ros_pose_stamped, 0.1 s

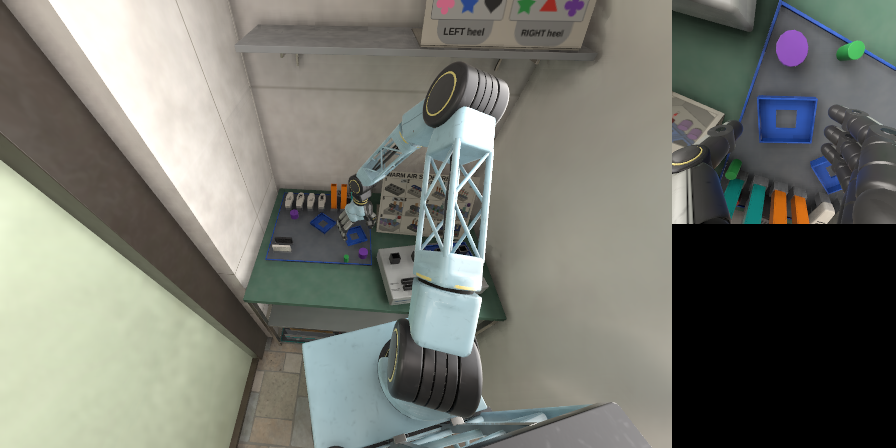R 672 -62 78, -1 1 -100, -9 100 2, 112, tips 0 -68 176, 30 67 178, 0 67 178, -30 67 178. Base. Camera 15 186 952, 62 -14 -77, -22 -98 0
pose: {position: {x: 0.6715, y: -0.0620, z: 0.0782}, orientation: {x: 0.043, y: -0.999, z: -0.008, w: 0.004}}
gripper: {position: 0.1117}
thumb: {thumb_x: 0.0000, thumb_y: -0.0685, thumb_z: 0.1758}
index: {index_x: 0.0303, index_y: 0.0666, index_z: 0.1783}
middle: {middle_x: 0.0000, middle_y: 0.0665, middle_z: 0.1782}
ring: {ring_x: -0.0303, ring_y: 0.0672, ring_z: 0.1782}
base: {forward: 0.0000, left: 0.0000, turn_left: 0.000}

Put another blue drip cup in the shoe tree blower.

pose: {position: {x: 0.6752, y: -0.0556, z: 0.0581}, orientation: {x: 0.052, y: -0.999, z: -0.006, w: 0.000}}
gripper: {position: 0.1128}
thumb: {thumb_x: 0.0000, thumb_y: -0.0688, thumb_z: 0.1758}
index: {index_x: 0.0303, index_y: 0.0675, index_z: 0.1782}
middle: {middle_x: 0.0000, middle_y: 0.0674, middle_z: 0.1781}
ring: {ring_x: -0.0303, ring_y: 0.0668, ring_z: 0.1782}
